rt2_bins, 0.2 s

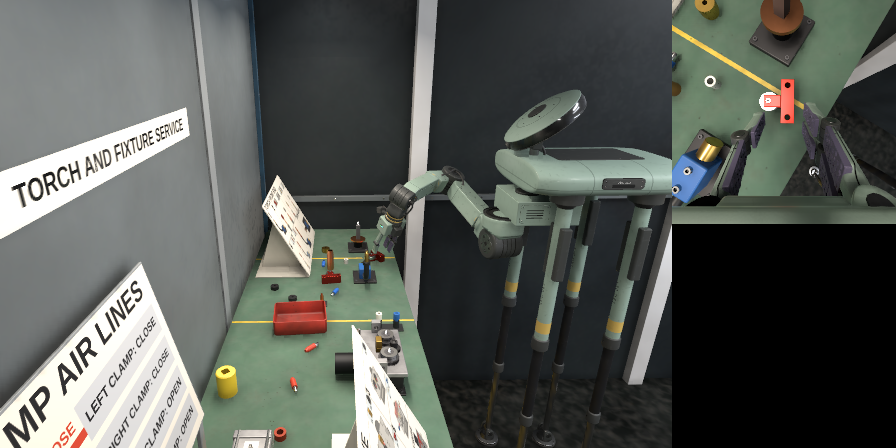R 613 -129 62, 22 -36 -91, -86 -52 0, 48. Base. Camera 784 1391 730, 0 -94 -35, -100 0 -1

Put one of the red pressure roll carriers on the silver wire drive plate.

0 126 127 117 128 128 128 174 128 128 128
